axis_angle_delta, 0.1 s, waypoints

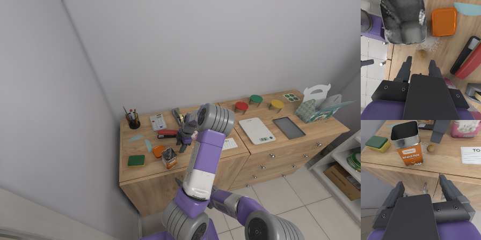R 103 418 39, -29 76 -58, 93 36 0, 94. L 115 578 68, -29 -2 -96, -8 100 0, 46. Camera -10 78 850, 17 67 -72, 97 -25 0

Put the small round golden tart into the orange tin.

right position: 0.0 0.0 -0.1; rotation: -0.14 0.09 0.99 0.9
left position: -0.2 0.2 -0.4; rotation: 0.77 0.55 0.31 0.2
